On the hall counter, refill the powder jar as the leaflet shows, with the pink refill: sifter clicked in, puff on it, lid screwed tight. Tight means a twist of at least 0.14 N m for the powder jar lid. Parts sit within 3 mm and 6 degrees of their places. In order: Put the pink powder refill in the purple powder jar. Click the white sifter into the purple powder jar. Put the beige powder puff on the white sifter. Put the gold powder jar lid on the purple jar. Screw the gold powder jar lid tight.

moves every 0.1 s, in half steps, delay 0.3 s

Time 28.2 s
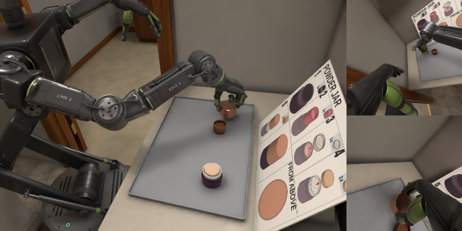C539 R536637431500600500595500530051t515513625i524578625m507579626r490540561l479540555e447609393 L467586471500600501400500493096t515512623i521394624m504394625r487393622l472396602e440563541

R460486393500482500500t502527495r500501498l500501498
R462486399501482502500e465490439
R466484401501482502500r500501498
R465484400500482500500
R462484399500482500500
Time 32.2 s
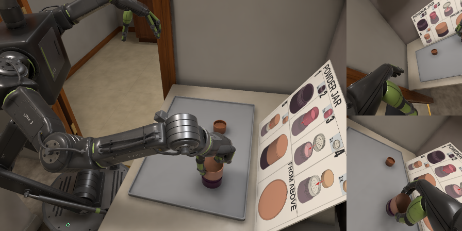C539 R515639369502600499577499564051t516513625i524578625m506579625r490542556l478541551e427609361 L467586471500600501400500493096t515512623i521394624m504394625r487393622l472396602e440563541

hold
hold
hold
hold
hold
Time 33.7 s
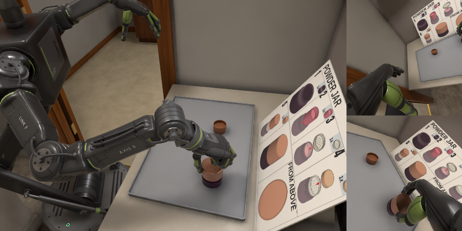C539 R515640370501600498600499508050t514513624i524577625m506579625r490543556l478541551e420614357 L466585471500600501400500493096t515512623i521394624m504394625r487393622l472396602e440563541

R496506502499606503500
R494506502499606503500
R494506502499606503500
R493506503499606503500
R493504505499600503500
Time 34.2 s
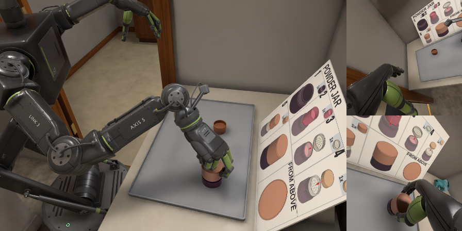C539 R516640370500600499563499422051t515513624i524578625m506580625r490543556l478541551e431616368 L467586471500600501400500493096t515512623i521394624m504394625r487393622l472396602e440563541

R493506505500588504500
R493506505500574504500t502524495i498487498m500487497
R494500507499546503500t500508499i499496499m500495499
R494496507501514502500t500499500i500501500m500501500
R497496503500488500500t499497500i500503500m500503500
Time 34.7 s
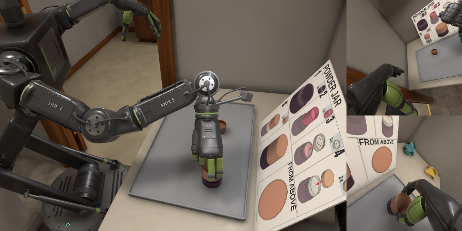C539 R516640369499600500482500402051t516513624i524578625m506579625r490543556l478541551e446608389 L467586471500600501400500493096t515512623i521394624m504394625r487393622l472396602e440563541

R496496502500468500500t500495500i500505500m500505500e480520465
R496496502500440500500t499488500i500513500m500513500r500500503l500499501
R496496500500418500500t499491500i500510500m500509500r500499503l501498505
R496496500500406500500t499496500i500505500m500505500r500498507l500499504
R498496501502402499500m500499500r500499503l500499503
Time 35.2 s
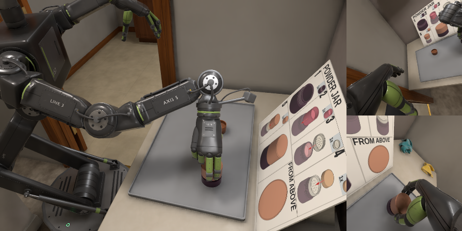C539 R516640370498600499500499400065t516506624i524586625m506586625r490543556l478541551e443611384 L467586471500600501400500493096t515512623i521394624m504394625r487393622l472396602e440563541

R499498503502400499500m500499500r500500502l500500502
R497498503500400500500t500501500r500500502e440498432
R497496503500398500500l500500502
R499494503502398499500
R501494502504400498500r500500502l500500502
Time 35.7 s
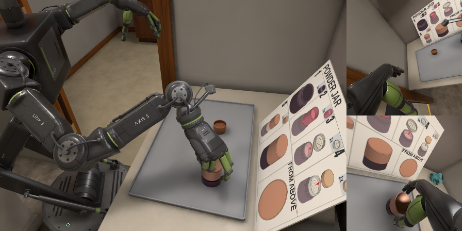C539 R515640370499600497580500440074t515502624i524591625m506591625r490541562l478540556e427616364 L467586471500600501400500493096t515512623i521394624m504394625r487393622l472396602e440563541

R500496500502404499500
R500496500502404499500r500500502l501500501
R500496500502404499500t500501500i500499500m500499500r500499502l501500501
R500496500502408499500t500505500i500495500m500495500
R498494501502418499500
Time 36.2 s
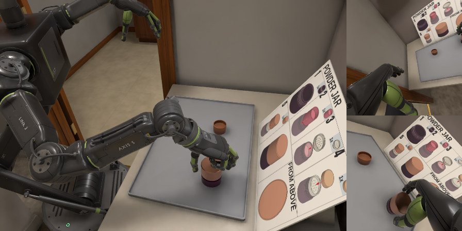C539 R515640370500600497596501529073t515503624i524591625m506591625r490541565l478539559e421613358 L467586471500600501400500493096t515512623i521394624m504394625r487393622l472396602e440563541

R498496501501428497500t500505500i500495500m500495500
R496496502499452498500t500504500i500495500m500495500
R497496503t500504500i500495500m500495500
R496496502498496501500t500504500i500495500m500495500
Rt500504500i500495500m500495500
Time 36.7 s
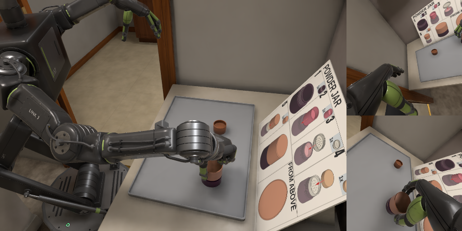C539 R515640369502600500555499584061t515508624i524584625m506584625r490540566l479539560e434604367 L467586471500600501400500493096t515512623i521394624m504394625r487393622l472396602e440563541

Rt500499500i499500500m500495500
Rt500509499i499496499m500496499r500500499l500500499
Rt501522497i499490499m500492498r500500497l500500497
R498502501500510500500t502533493i499484498m500487496
R496504502500522500500m500486496r500500497
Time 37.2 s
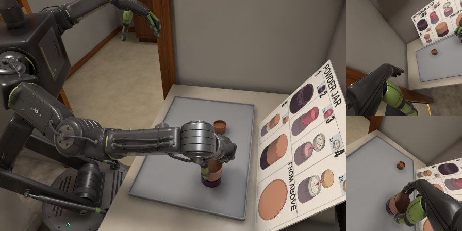C539 R515640369502600499553500585055t515510624i523581625m506579625r490540566l479539559e435604368 L467586471500600501400500493096t515512623i521394624m504394625r487393622l472396602e440563541

R496510502499530498500t502533493i498482498m499484496r500500497l501501498
R496516502500536500500t503532493i498482497l501501498
R496516502501556502500r500500497l500501498
R498518501499578503500
R496516502499592503500i499483497r500500497l500500498
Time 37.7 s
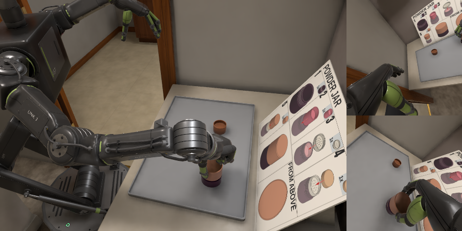C539 R515640369502600499570499572051t514513624i524579625m506579625r491540562l479540555e429609363 L466585471500600501400500493096t515512623i521394624m504394625r487393622l472396602e440563541

R496516502501594502500
R496516502500594500500t504533492r499501498l500501498
R497516503498596501500
R499516503499600503500
R499514503501600502500r500501499l500500499
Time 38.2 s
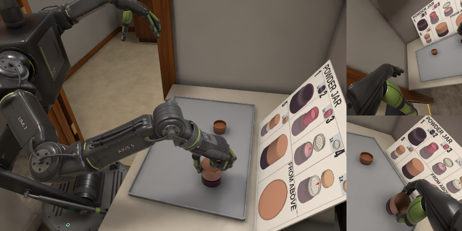C539 R515640369501600498600499499051t514513624i524579625m506578625r490540558l479541553e420614357 L466586471500600501400500493096t515512623i521394624m504394625r487393622l472396602e440563541

R501514502501600502500
R501514502499600503500
R502514504499600503500t505534493i498485498m500486497r500501499e562490571
R500514504499600503500
R499514503499594503500
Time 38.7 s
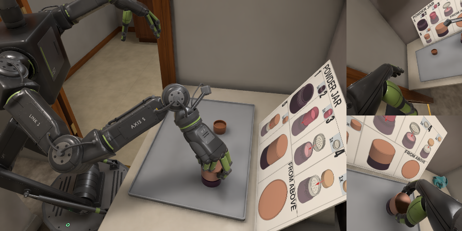C539 R515640370499600499559500420051t513512624i524578625m505577625r490541557l478542551e431617369 L466585471500600501400500493096t515512623i521394624m504394625r487393622l472396602e440563541

R499514503499586503500
R499510503499574503500t505525496i499489499m500490498r500501500
R500502504498542501500t502507500i500497500m500497500r500501500
R502496504498510501500t500499500i500501500m500501500r500499500
R500494500500486500500t500496500i500503500m500503500r500499500
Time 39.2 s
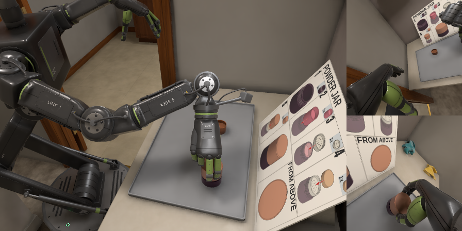C539 R516641370498600500480500402051t513512624i523578625m505578625r490542556l478542551e446607389 L466586471500600501400500493096t515512623i521394624m504394625r487393622l472396602e440563541

R498496501500464500500t500495500i500505500m500505500
R494498502500436500500t501489500i500513500m501513500r500499502l500499504
R495496504500414500500t501493500i500510500m501510500r500499506l500499503e449538422
R497496503502404499500t502497500i500505500m501506500l501498506
R497496503502398499500t501501500
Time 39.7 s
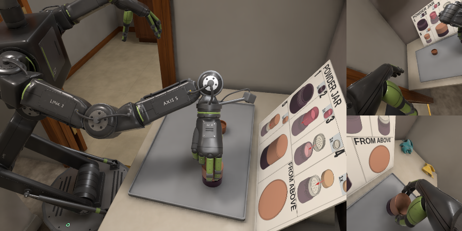C539 R516640370498600499503499400065t513505624i523586626m505585625r490541557l478541552e442612384 L467586471500600501400500493096t515512623i521394624m504394625r487393622l472396602e440563541

R499496503500398500500r500500502l501499504
R499496503500398500500r500500502l500500502
R498496501502398499500r500500502
R498496501502398499500r500500502l500500501e457486456
R498496501502400499500r500500502
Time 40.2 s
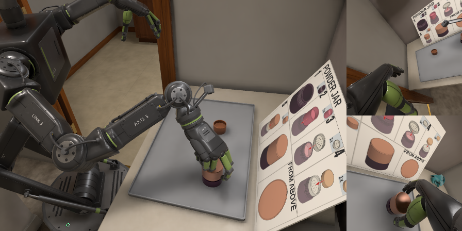C539 R515640370498600497587500451074t515502624i523591626m506591625r490540564l479539559e426616364 L467586471500600501400500493096t515512623i521394624m504394625r487393622l472396602e440563541

R498494501504404498500
R500494500504404498500
R502494499502404499500t500505500i500497500m500496500
R500496500502410499500t500506500i500496500m500495500
R498496501501420497500t500506500i500496500m500495500
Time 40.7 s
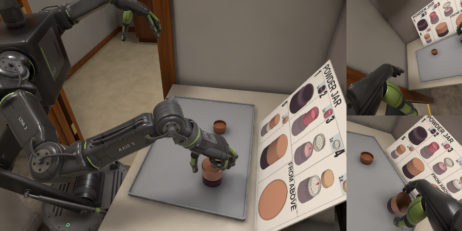C539 R515640370500600498595501533074t515502624i523591626m506591625r490540566l479539560e422613358 L467586471500600501400500493096t515512623i521394624m504394625r487393622l472396602e440563541

R498496501499430498500t500505500i500496500m500495500
R496496502499458498500t500505500i500495500m500495500
Rt500505500m500495500
Rt500504500i500495500m500495500
Rt500499500i500495500m500499500
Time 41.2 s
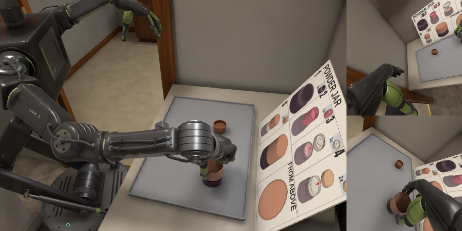C539 R515640369502600500554499584059t515510624i523584625m506583625r490540566l479539560e434604367 L467586471500600501400500493096t515512623i521394624m504394625r487393622l472396602e440563541

Rt500501500i501500500
Rt501514499i500495500m500494499r500500499l500500499
Rt502526496i499490499m500488498r500500497l501500497
R496504502500510500500t503533493i498485498m500484496
R497512503500524500500t502531493i498485498r500500497
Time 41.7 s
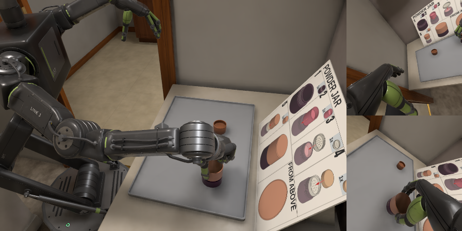C539 R515640369502600499554499584054t515512624i524582626m506582625r490540566l479539559e434604367 L467586471500600501400500493096t515512623i521394624m504394625r487393622l472396602e440563541

R498514501498548501500t503532492i498483497m499483495r500500497l500500497
R498514501499574503500m499483496
R498514501501590502500r500500497e444546468
R498514501500596500500r500500497l500501498e455538478
R498514501500600500500e474526490
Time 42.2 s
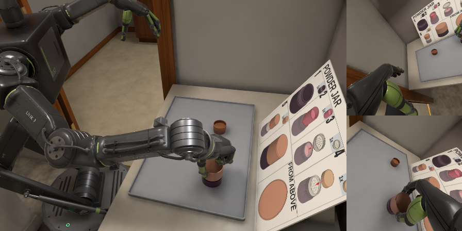C539 R515640369502600498579500561051t515514624i524580625m506580625r491540561l479539555e426611361 L466585471500600501400500493096t515512623i521394624m504394625r487393622l472396602e440563541

R498514501501600502500e495520504
R498512501501602502500r499501498l500501498
R498512501499602503500
R498512501499604503500e544506546
R498510501498604501500r500502499l500501499e553498556
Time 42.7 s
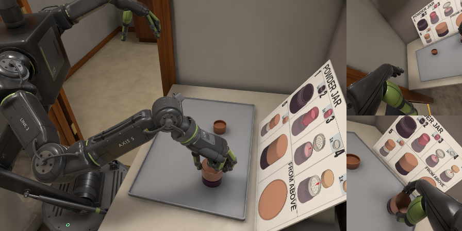C539 R515640370500600499597499474051t515514624i524580625m506580625r490540558l479540552e422617360 L466586471500600501400500493096t515512623i521394624m504394625r487393622l472396602e440564541

R498510501498604501500e560492568
R498510501499604503500
R497510499499600503500
R497510499499588503500
R498510501499580503500t502532493i499486498m500486497
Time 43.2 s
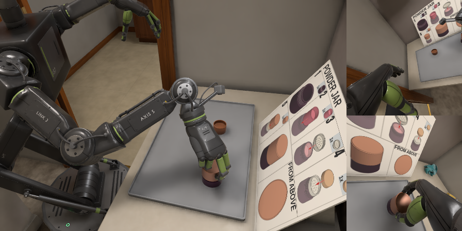C539 R516641370499600500533500406051t515513624i523579625m506580625r490543556l478542551e437615376 L466586471500600501400500493096t515512623i521394624m504394625r487393622l472396602e440563541

R496504502498558501500t501516498i500493499m500493499
R496498502t501500500i500501500m500499500
R496496502500496500500t501497500i500502500m500502500
R496496502500476500500t501496500i499504500m500504500
R496496502500452500500t501489500i500511500m500512500r500499502l500499502
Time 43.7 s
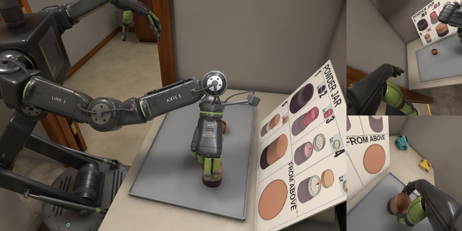C539 R517640370498600500476499403054t514512624i524581625m506581625r490543556l478542551e447606392 L467586471500600501400500493096t515512623i521394624m504394625r487393622l472396602e440563541

R496496502500426500500m500510500r500499504l500499503e457540431
R496496500500410500500t500494500i500505500m501505500r500497505l501498506
R496498500500404500500t500499500r500499506l500499504
R497496503502400499500t500501500l500500503
R498496505502398499500r500501503l500500502e439504431
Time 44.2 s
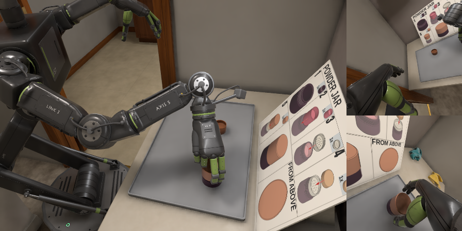C539 R516640370498600499528499404075t515501624i524591625m506591625r490541560l478540554e438615377 L467586471500600501400500493096t515512623i521394624m504394625r487393622l472396602e440563541

R497496503502398499500t500501500r500500502
R499496503502398499500r500500502
R499496503502398499500l501500501
R500494500502402499500r500500501
R499496498502404499500
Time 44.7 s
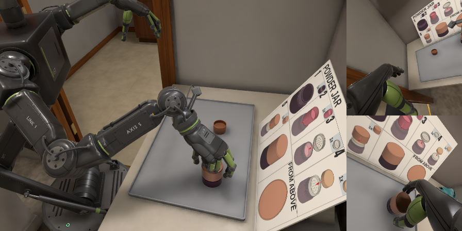C539 R515641370499600497597501477073t515502624i523590625m507591625r490541565l478540558e423616360 L466586471500600501400500493096t515512623i521394624m504394625r487393622l472396602e440563541

R500494500504404498500l500499501
R499494503503406497500t500506500i500494500m500495500
R499496503501414497500
R498496501499422498500t500506500i500494500m500495500
R497496503500440500500t500505500i500494500m500495500
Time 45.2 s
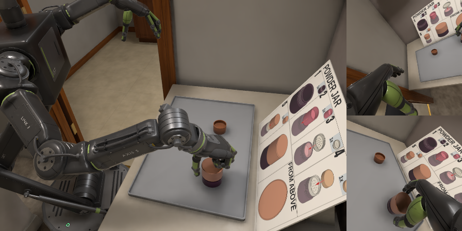C539 R515640370501600499584500555071t515504624i523589625m507590625r490541566l479539559e425612360 L467586471500600501400500493096t515512623i521394624m504394625r487393622l472396602e440563541

R497496503500470500500t500505500i500495500m500495500
Rt500505500i500495500m500495500
Rt499500500i500495500m500495500
Ri501500500m500495500
R496500502499508498500t500512499i500495500m500496499r500500499l500500499
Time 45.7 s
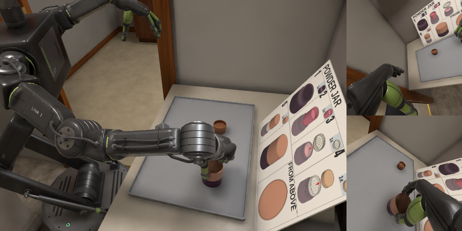C539 R515640369502600500553499585055t515511624i523581625m507581625r490541566l479539559e435604368 L467586471500600501400500493096t515512623i521394624m504394625r487393622l472396602e440563541

R496502502500518500500t502526497i499491499m499492498r500500497l501500498
R498506501500528500500t503535493i498485498m499488497l501501497
R500512500498534501500m499486496r500500497
R500516500498548501500t503533492i499483497m500484496r500500497l501500497
R500514500500572500500r500500497l500500498
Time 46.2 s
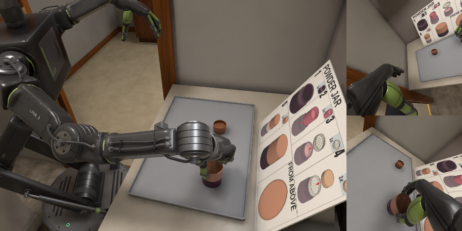C539 R515641369502600499565499576051t515513624i524579625m506580625r490541563l479539557e431608365 L466585471500600501400500493096t515512623i521394624m504394625r487393622l472396602e440563541

R498514501501588502500r500500497l500500498
R498516501501594502500r500500497l500500498
R496516502499596503500
R496514502499598503500t504533493r500501497l500501498
R496516502499598503500
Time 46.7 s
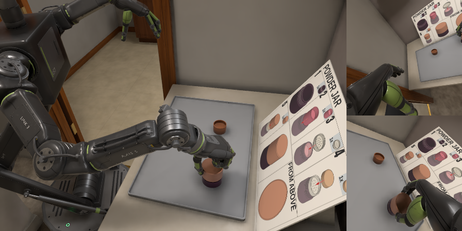C539 R515641370501600499598499522051t515513624i525578625m507579625r490540559l479540554e421615358 L466586471500600501400500493096t515512623i521394624m504394625r487393622l472396602e440563541

R496516502499598503500
R494514502499600503500r499501499l500501499
R494514502499600503500e553502557
R494514502499600503500e559494566
R494514501500600504500e561486576
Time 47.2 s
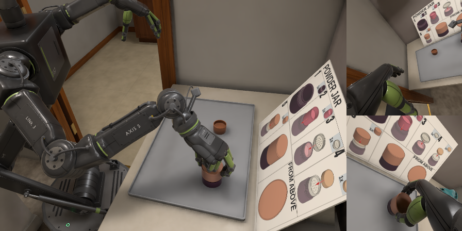C539 R516641370500600499577499436051t515513624i525578625m507580625r490541557l478541552e427618365 L467586471500600501400500493096t515512623i521394624m504394625r487393622l472396602e440563541

R494512501500596504500
R494512502499590503500
R495512504499580503500t502528495i498486498m499487498r500501499
R495504504500552504500t501512499i499494499m500494499r500501500
R495494504t500499500i500501500m500501500r500499500
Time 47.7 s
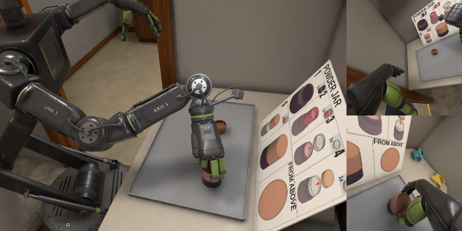C539 R516641370500600500498500400051t516513624i525578625m507579624r490542556l478541551e443612384 L467586471500600501400500493096t515512623i521394624m504394625r487393622l472396602e440563541

R495494504500492500500t500497500i500502500m500502500r500499500
R495494504500472500500t500496500i500504500m500504500
R494494502500446500500t499489500i500512500m500512500r500499502l500500502
R496494502500420500500t499491500i499511500m500510500r500499506l500499503
R496498502500404500500t499495500i499506500m500505500r500500505l501498506e442532416
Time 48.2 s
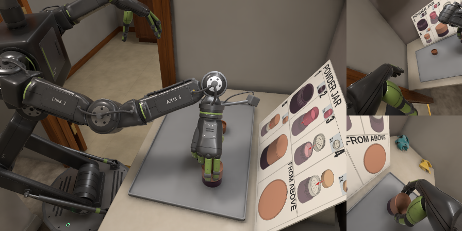C539 R516641370498600500485500401057t516510624i525582625m507582625r490541556l478541551e445609388 L467586471500600501400500493096t515512623i521394624m504394625r487393622l472396602e440563541

R498498501500400500500r500500503
R497498503502400499500t500501500r500500502l500500503
R499496503502398499500t500501500r500500502l500500502
R499496503502398499500r500500502l500500502
R499496503502400499500r500500502
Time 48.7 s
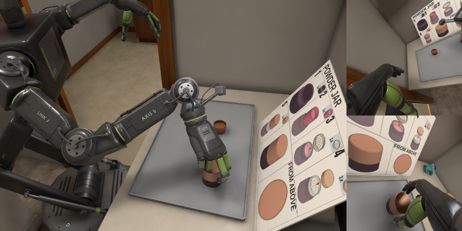C539 R515641370498600498565500424074t515502624i524591625m507591625r490541562l479539557e430617368 L466586471500600501400500493096t515512623i521394624m504394625r487393622l472396602e440563541

R498496501502400499500r500500502
R497496499502402499500r500500502
R499496498504404498500
R501494497504406498500
R500494500501408497500t500505500i500494500m500495500
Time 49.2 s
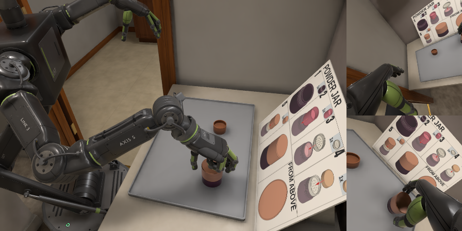C539 R515641370499600497600501510074t515502624i524591625m507591625r490541565l478539559e420615358 L467586471500600501400500493096t515512623i521394624m504394625r487393622l472396602e440563541

R499496503501416497500
R499498503500424500500t500505500i500495500m500495500
R499498503500450500500t500505500i500495500m500495500
R497496503499480498500t500505500i500495500m500495500
Rt500505500i500495500m500495500
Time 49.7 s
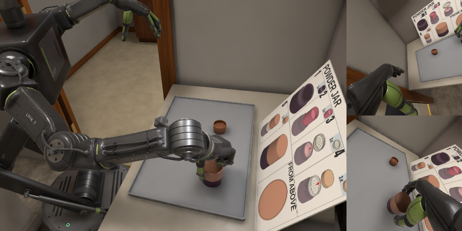C539 R515641369501600500562499579064t515507624i524585625m507586625r490541566l478539559e432607366 L467586471500600501400500493096t515512623i521394624m504394625r487393622l472396602e440563541

Rt500504500i500495500m500495500
Rt500502500i500499500m500499500
Rt501514499i499494500m500494499r500500498l501500499
Rt501527496i499488499m499489498r500500497l501500497
Rt502532493i499484497m499485496
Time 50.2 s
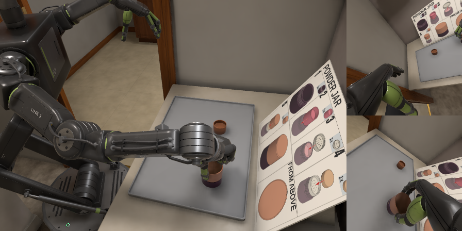C539 R515641369502600500554499584055t515511624i524581625m507580625r490541566l478539559e434605367 L466586471500600501400500493096t515512623i521394624m504394625r487393622l472396602e440563541

R497498503500502500500r500500497
R497504503500514500500t502533492i498482497m500483496r500500497l500500498
R497510503500534500500m500484496l500500498
R496512502498562501500t503533492r500500497l500501498
R498512501499584503500l501501498
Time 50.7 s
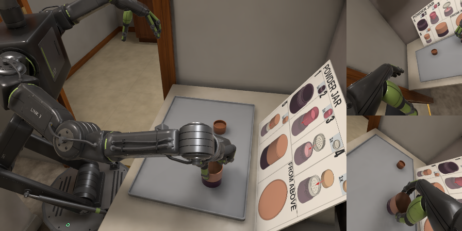C539 R515641369502600499558499581051t515513624i524580625m506579625r490540562l479540556e433607366 L467586471500600501400500493096t515512623i521394624m504394625r487393622l472396602e440563541

R499512503501594502500r500501497l500501498e449540474
R499512503500596500500e466532487
R498512501500598500500e483522496
R499512503500600500500t504533492r500501498l500501498e503520512
R499512503501602502500
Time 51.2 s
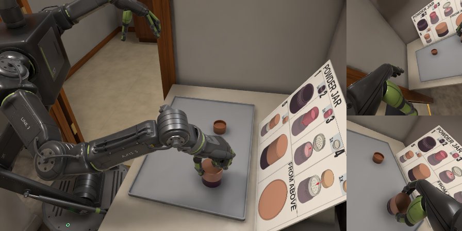C539 R515641370501600498598499520051t514513624i524579625m506579625r490541558l479541553e421616359 L466585471500600501400500493096t515512623i521394624m504394625r487393622l472396602e440563541

R499510503499604503500
R499510503499604503500r499501499e548502551
R499510503498602501500e556494558
R499510503498602501500e562490571
R499508503499602503500e565480583
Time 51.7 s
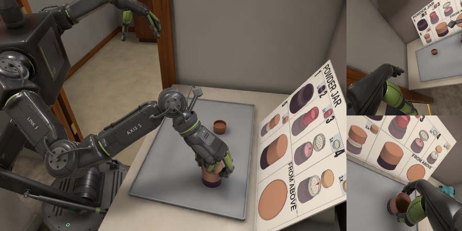C539 R516641370500600499573500432051t514513624i524579625m506579625r490542556l478542551e428618367 L466586471500600501400500493096t515512623i521394624m504394625r487393622l472396602e440563541

R499508503499596503500e560468583
R497508503499586503500
R497504503499570503500t504522497i499489499m500490498
R497498503499540503500t501505500i500497500m500497500
R497492503500508500500t500498500i500501500m500501500
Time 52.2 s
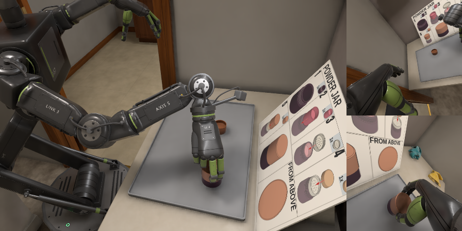C539 R516641370499600500492500400051t513513624i524579625m506579625r490542555l478542551e444611386 L467586471500600501400500493096t515512623i521394624m504394625r487393622l472396602e440563541

R497492503499484498500t500497500i500503500m500503500
R496494502500462500500t500494500i500507500m500507500r500500501l500500501
R496496502500434500500t501489500i500513500m500513500r500500503l500498504
R496498502500412500500t501492500i500508500m500509500r500499503l500499503
R496498502500402500500t501497500m500504500r500498507l501498505
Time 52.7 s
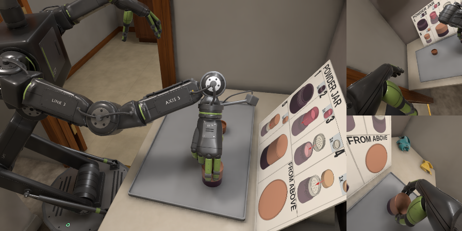C539 R516641370498600500490500401059t514509624i524583625m506583625r490542556l478542551e445610387 L467586471500600501400500493096t515512623i521394624m504394625r487393622l472396602e440563541

R498496501500400500500r500499504l501500503e437516421
R498496501502398499500l500500503
R496496502502396499500t500501500r500500502l500500502
R497496503502396499500
R498496501502398499500r500500502
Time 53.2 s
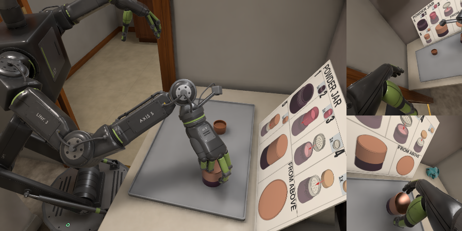C539 R515641370498600498571500430074t515502624i524591625m506591625r490541562l478540557e429618367 L467586471500600501400500493096t515512623i521394624m504394625r487393622l472396602e440563541

R500496500502400499500r500500502l501500501
R500496500502402499500
R498496501504404498500
R498496501504406498500t500505500i500496500m500495500l500499501
R499496503501414497500i500495500
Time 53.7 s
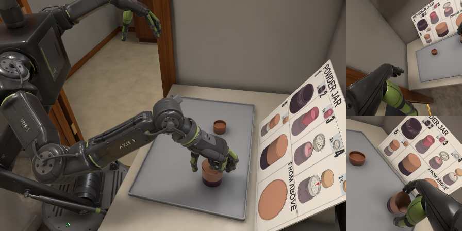C539 R515641370500600497598501519073t515503624i524591625m506591625r490541565l479540559e421615358 L467586471500600501400500493096t515512623i521394624m504394625r487393622l472396602e440563541

R499496503499422498500t500505500i500495500m500495500
R498496501500432500500t500504500i500495500m500495500
R496496502500460500500t500504500i500495500m500495500
Rt500504500i500495500m500495500
R496496500497498499500t500504500i500495500m500495500
